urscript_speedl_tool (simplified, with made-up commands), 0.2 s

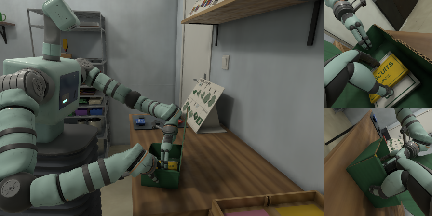R -8 439 676, 33 92 21, 11 -26 96, 7, tips 12 29 104, 17 49 105, 4 50 105. L 21 448 793, 0 100 0, 13 0 99, 60, tips 13 -7 106, 17 -76 107, 3 -83 105. Camera 1276, 0 27 96, 100 -2 0

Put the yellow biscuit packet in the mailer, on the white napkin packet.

right: speedl(in_tool([0.000, 0.000, 0.000, 0.00, 0.00, 0.00]), a=5)
right: rq_move(255)
right: set_thumb([0.000, 0.000, 0.000])
right: set_index([0.000, 0.000, 0.000])
right: set_middle([0.000, 0.000, 0.000])
left: speedl(in_tool([0.002, 0.005, -0.074, 0.00, 0.00, 0.00]), a=5)
left: rq_move(18)
left: set_thumb([0.000, 0.054, -0.005])
left: set_index([0.000, -0.032, -0.005])
left: set_middle([0.000, -0.007, 0.000])
